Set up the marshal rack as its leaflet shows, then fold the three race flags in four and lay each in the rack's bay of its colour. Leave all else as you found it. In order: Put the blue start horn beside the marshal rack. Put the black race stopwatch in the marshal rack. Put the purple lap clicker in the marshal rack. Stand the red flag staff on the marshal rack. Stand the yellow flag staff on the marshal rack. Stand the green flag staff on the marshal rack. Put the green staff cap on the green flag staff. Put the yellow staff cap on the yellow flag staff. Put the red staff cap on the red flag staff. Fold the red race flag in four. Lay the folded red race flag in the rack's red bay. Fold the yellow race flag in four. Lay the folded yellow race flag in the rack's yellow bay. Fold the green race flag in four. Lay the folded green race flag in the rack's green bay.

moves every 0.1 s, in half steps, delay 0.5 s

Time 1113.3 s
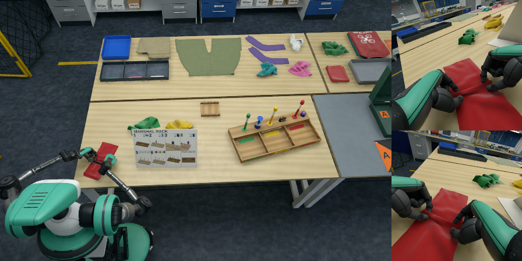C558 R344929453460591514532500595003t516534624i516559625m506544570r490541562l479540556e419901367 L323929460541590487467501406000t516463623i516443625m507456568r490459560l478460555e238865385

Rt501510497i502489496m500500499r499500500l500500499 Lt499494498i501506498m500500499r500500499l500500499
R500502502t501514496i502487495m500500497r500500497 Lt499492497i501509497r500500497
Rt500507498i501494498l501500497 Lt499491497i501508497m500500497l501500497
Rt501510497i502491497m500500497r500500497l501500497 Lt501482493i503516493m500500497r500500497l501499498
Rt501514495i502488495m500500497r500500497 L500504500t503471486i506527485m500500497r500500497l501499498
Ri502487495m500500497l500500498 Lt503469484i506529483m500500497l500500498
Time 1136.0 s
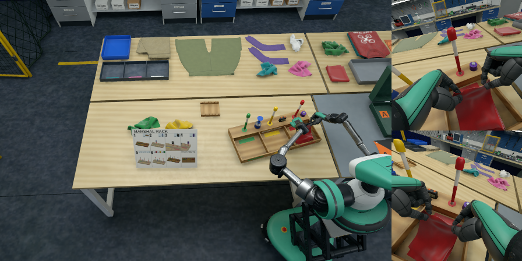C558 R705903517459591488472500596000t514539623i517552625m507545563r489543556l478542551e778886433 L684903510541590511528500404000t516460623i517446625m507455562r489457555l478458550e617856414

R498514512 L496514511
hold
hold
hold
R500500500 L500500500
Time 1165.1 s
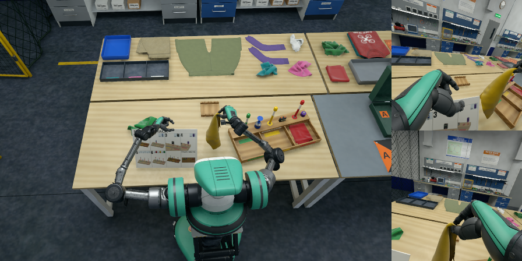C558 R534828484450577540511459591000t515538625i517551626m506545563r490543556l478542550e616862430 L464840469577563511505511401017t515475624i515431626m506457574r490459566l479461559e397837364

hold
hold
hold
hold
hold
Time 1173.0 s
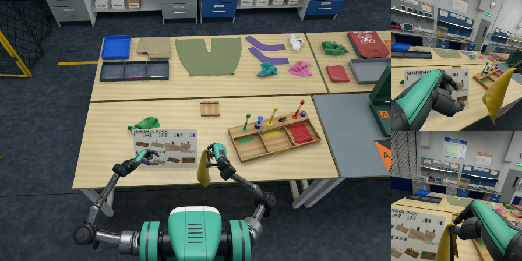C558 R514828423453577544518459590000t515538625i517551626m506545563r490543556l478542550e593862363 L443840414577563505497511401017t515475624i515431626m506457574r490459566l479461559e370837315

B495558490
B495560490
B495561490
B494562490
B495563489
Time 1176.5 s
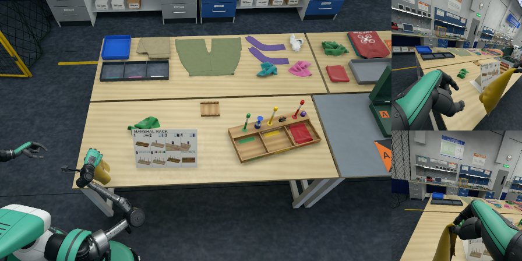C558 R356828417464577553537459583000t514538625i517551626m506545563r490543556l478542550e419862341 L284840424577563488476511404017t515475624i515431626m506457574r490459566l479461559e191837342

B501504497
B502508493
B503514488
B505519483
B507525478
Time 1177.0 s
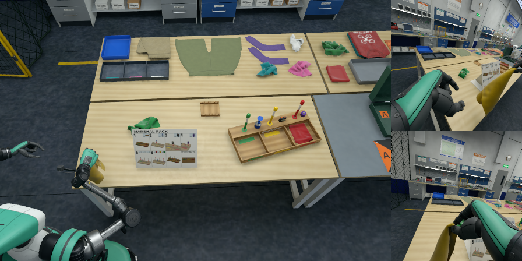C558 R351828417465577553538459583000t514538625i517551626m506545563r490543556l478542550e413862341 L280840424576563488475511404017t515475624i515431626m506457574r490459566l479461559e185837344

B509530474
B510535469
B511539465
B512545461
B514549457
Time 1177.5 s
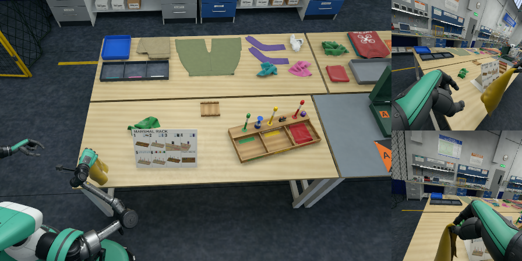C558 R351828418467577555541459582000t514538625i517551626m506545563r490543556l478542550e409862340 L279840428576563485472511405017t515475624i515431626m506457574r490459566l479461559e181837350

B515554453
B517557449
B518561446
B519564443
B520567441
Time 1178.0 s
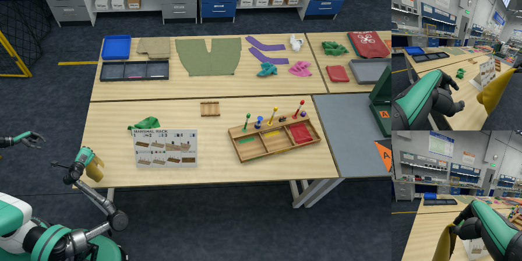C558 R347828421473577559550459576000t514538625i517551626m506545563r490543556l478542550e397862337 L277840440573564476460511409017t515475624i515431626m506457574r490459566l479461559e172837372

B521569439
B522571437
B522573435
B523575433
B523576433
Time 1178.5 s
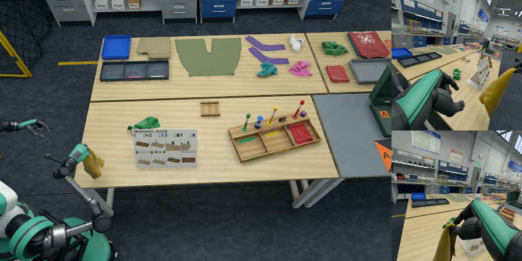C558 R343828427485577562564459565000t514538625i517551626m506545563r490543556l478542550e377862335 L277840459568563462444511418017t515475624i515431626m506457574r490459566l479461559e161837411

B524576432
B524576432
B523576432
B523576433
B523575434
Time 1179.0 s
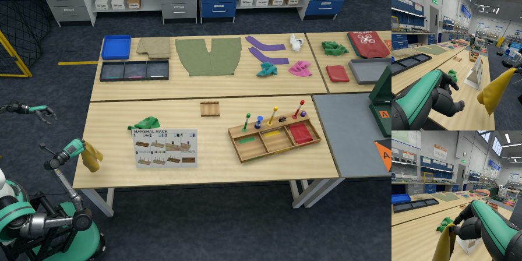C558 R339828436499577564577459549000t514538625i517551625m506545563r490543556l478542550e352862338 L282840481557563448427511433017t515475624i515431626m506457574r490459566l479461559e159837460

B523573435
B521571437
B521569438
B520567441
B519564443
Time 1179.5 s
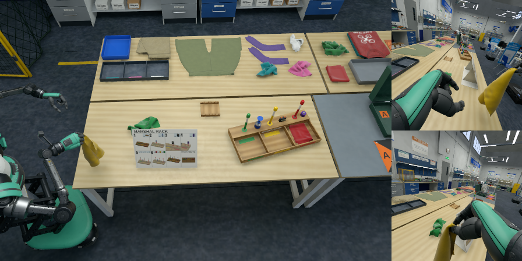C558 R337828446515577563586459530000t513539625i517551625m506545563r490543556l478542550e326862348 L293840503543563436413511452017t515475624i515431626m506457574r490459566l479461559e168837512

B518561446
B517557449
B515553453
B514549457
B513545461
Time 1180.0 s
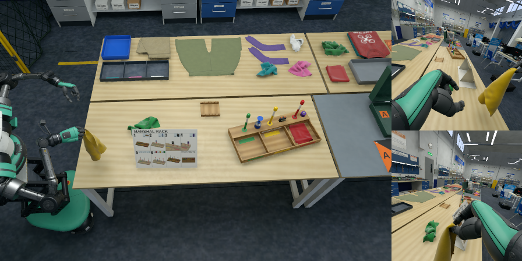C558 R337828455528577558591459510000t513539625i517551625m506545563r490543556l478542550e305862362 L307840520529563428405511472017t515475624i515431626m506457574r490459566l479461559e187837557

B511540465
B509535469
B508530473
B507525478
B505520483
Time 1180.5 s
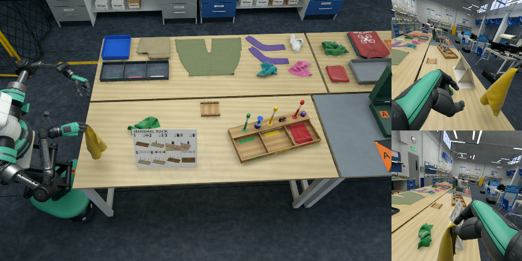C558 R339828462537577552591459495000t513539625i517551625m506545563r490543556l478542550e291862376 L320840531516563424401511488017t515475624i515431626m506457574r490459566l479461559e209837588

B504514488
B502508492
hold
hold
hold
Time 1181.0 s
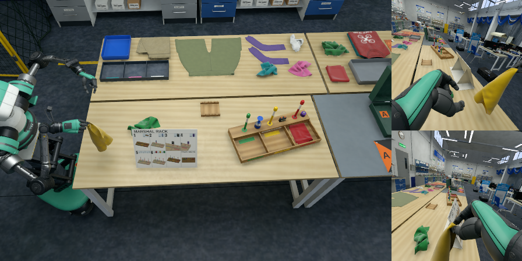C558 R341828466542577548590459486000t513539625i517551625m506545563r490543556l478542550e284862385 L329840537508563423401511498017t515475624i515431626m506457574r490459566l479461559e225837606

hold
hold
hold
hold
hold
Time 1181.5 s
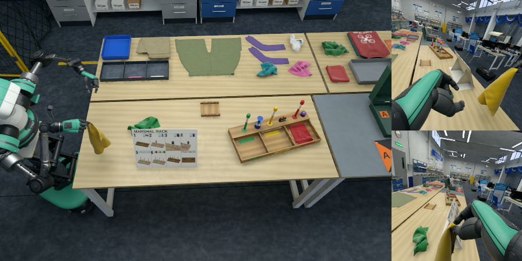C558 R341828466543577548590459484000t513539625i517551625m506545563r490543556l478542550e283862388 L330840537507563423401511500017t515475624i515431626m506457574r490459566l479461559e229837609

hold
hold
hold
hold
hold
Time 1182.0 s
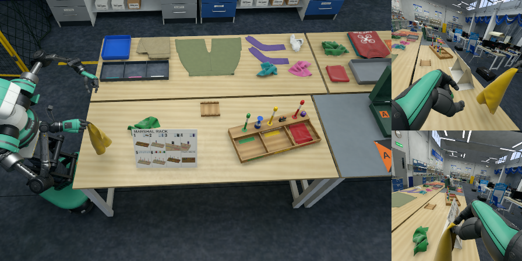C558 R341828466543577548590459484000t513539625i517551625m506545563r490543556l478542550e283862388 L330840537507563423401511500017t515475624i515431626m506457574r490459566l479461559e229837609

hold
hold
hold
hold
hold
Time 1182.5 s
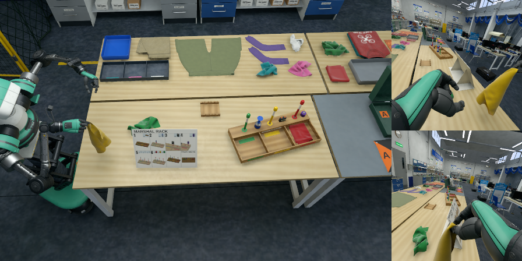C558 R341828466543577548590459484000t513539625i517551625m506545563r490543556l478542550e283862387 L330840537507563423401511500017t515475624i515431626m506457574r490459566l479461559e229837609

hold
hold
hold
hold
hold
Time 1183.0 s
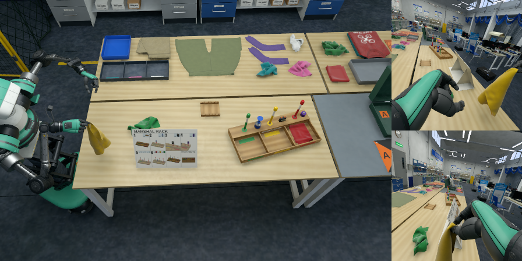C558 R341828466543577548590459484000t513539625i517551625m506545563r490543556l478542550e283862387 L330840537507563423401511500017t515475624i515431626m506457574r490459566l479461559e229837609

hold
hold
hold
hold
hold
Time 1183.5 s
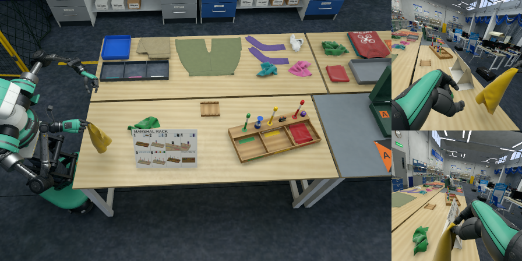C558 R341828466543577548590459484000t513539625i517551625m506545563r490543556l478542550e283862387 L330840537507563423401511500017t515475624i515431626m506457574r490459566l479461559e229837609

hold
hold
hold
hold
hold
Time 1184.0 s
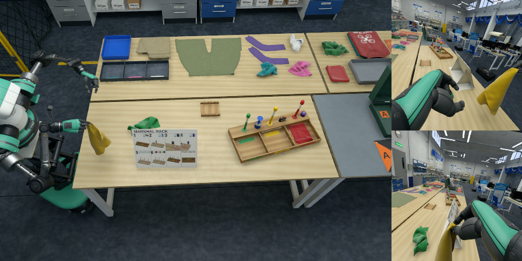C558 R341828466543577548590459484000t513539625i517551625m506545563r490543556l478542550e283862387 L330840537507563423401511500017t515475624i515431626m506457574r490459566l479461559e229837609

hold
hold
hold
hold
hold
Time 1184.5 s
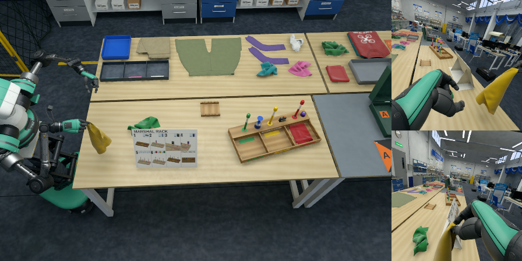C558 R341828466543577548590459484000t513539625i517551625m506545563r490543556l478542550e283862387 L330840537507563423401511500017t515475624i515431626m506457574r490459566l479461559e229837609

hold
hold
hold
hold
hold
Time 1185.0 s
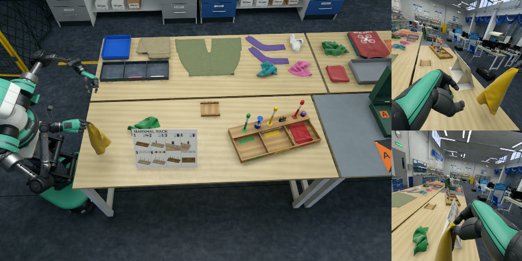C558 R341828466543577548590459484000t513539625i517551625m506545563r490543556l478542550e283862387 L330840537507563423401511500017t515475624i515431626m506457574r490459566l479461559e229837609

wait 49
R506490502500506498500 L498512494494498498500t500502500i499498500
R512480507500512498500 L497526486488496495500
R514474511500514498500 L495534482486496493500
R514474511502516498500 L495534484486496493500i500499500
R514474509502516496500 L495532484484494495500
R514474507500516496500 L497534482484494495500
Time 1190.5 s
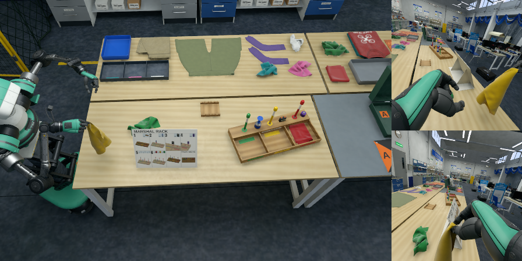C558 R341828466543577548590459484000t513539625i517551625m506545563r490543556l478542550e283862387 L330840537507563423401511500017t515475624i515431626m506457574r490459566l479461559e229837609

R514474507500514496500 L497534480484494495500
R514474509500514496500 L497534484484492495500
R514474509500516496500 L495532484482490497500
R514474509500516496500 L495532484482492497500
R516476509502516496500i508463476 L497532484482492499500
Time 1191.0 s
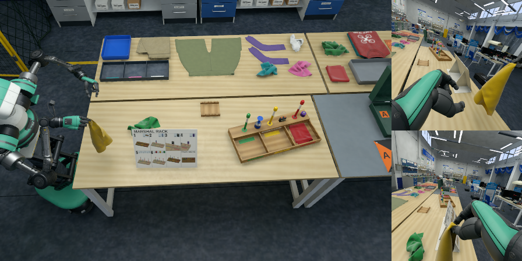C558 R345823468550575543587458473000t513539625i517551625m506545563r490543556l478542550e288857393 L330847533513554417401515495020t515477624i515429626m506457574r490459566l479461559e224837610

R514476509502514498500 L497532482482490499500
R514474509500514498500 L497534480482490499500
R514474509500516496500 L495534480482490499500
R516476509500516496500 L495534482482488501500
R514476509502516496500 L497534484482486501500
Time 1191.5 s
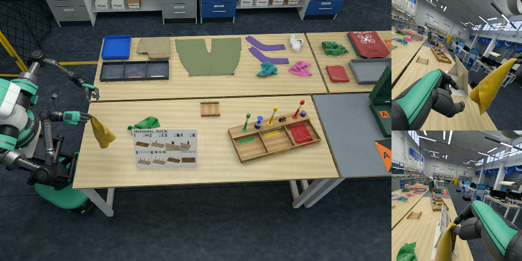C558 R349816469558574536581455462000t513539625i517550625m506545563r490543556l478542550e292851400 L329855528520540411402517486020t515477624i515429626m506457574r490459566l479461559e222837610

R514476509502514496500 L497534482482486501500
R514478509500514496500 L497534480482488501500
R510484506 L497534480482488501500
R504492502500504500500 L497532480484486501500
L497528472484482497500
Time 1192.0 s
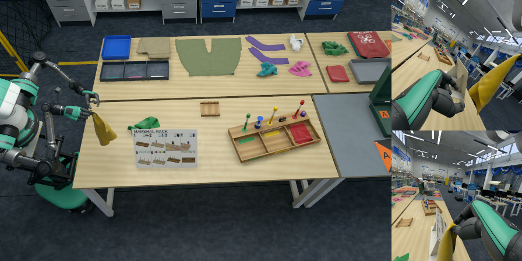C558 R353810471564572528574453452000t513539625i517550625m506545563r490543556l478542550e296845407 L328863523528526408404514475020t515477624i515429626m506457574r490459566l479461559e225840609

L500526464486480495500
L500528462486480491500
L500528462488480491500
L498526462486480491500e539568470
L498524462486478491500
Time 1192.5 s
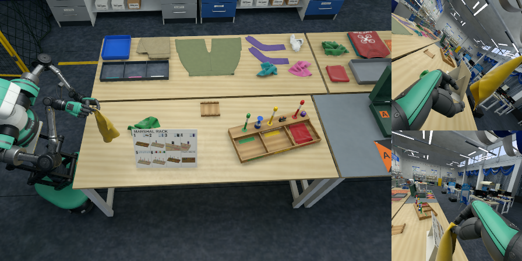C558 R356806473567570523569452445000t513539625i517550625m506545563r490543556l478542550e297841412 L328871519539512409408508462020t515477624i515429626m506457574r490459566l479461559e230846609

L498526462486478491500
L498526460488480489500
L500526462486480491500
L500524462486480491500
L498524462486478491500
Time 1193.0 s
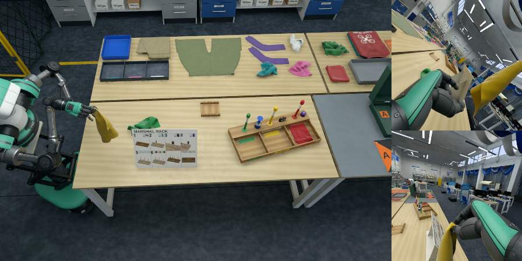C558 R356806473567571523569452445000t513539625i517550625m506545563r490543556l478542550e297840412 L329878510554498416416508446020t515477624i515429626m506457574r490459566l479461559e240859604

L498524462486478489500
L498526464486480491500
L500526462486480491500
L500524462488480491500
L500524462488478491500
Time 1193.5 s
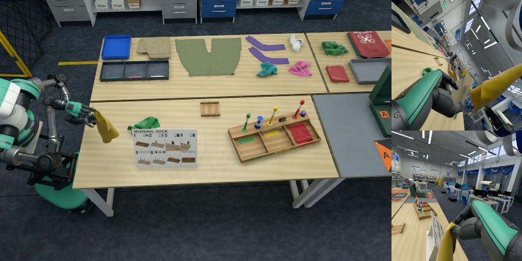C558 R356806473567571523569452445000t513539625i517550625m506545563r490543556l478542550e297840412 L329884501568484428428507430020t515477624i515429626m506457574r490459566l479461559e248877592

L500524462486478491500
L500524462486480491500
L501514476492488494500
L500506490
hold
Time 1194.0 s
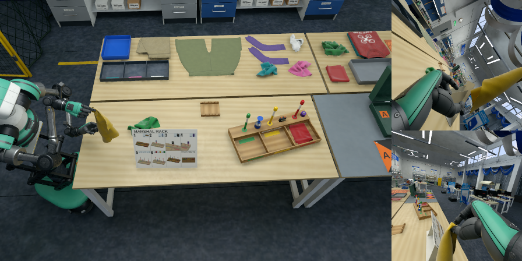C558 R356806473567571523569452445000t513539625i517550625m506545563r490543556l478542550e297840412 L329890492578471444443504418020t515477624i515429626m506457574r490459566l479461559e252892574

hold
hold
hold
hold
hold
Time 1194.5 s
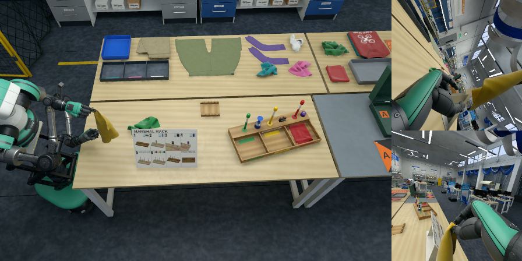C558 R356806472567571523569452445000t513539625i517550625m506545563r490543556l478542550e297840412 L329894485582462458454500411020t515477624i515429626m506457574r490459566l479461559e253899559

hold
hold
hold
hold
L504498496496502502500
